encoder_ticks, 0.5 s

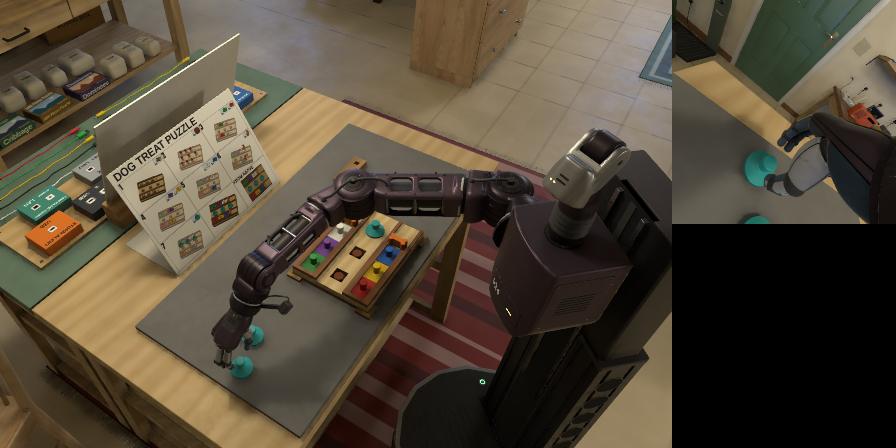R joints 85 25 -97 61 95 -42 -6, 641 -58 69, 1 0 -100, 76 64 1, 38, tips 13 13 104, 20 64 105, 6 65 105, -8 33 55, -18 32 50. Torso joints 625. Base. Camera 560 576 1120, -14 -67 -73, -98 20 0
3012,2336,942,2743,3126,1566,1978,38,13,13,104,20,64,105,6,65,105,-8,33,55,-18,32,50,625,0,0,2048

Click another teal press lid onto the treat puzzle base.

2979,2324,935,2719,3123,1595,1970,31,13,19,104,20,59,105,6,59,105,-8,33,55,-17,32,49,629,0,0,2048
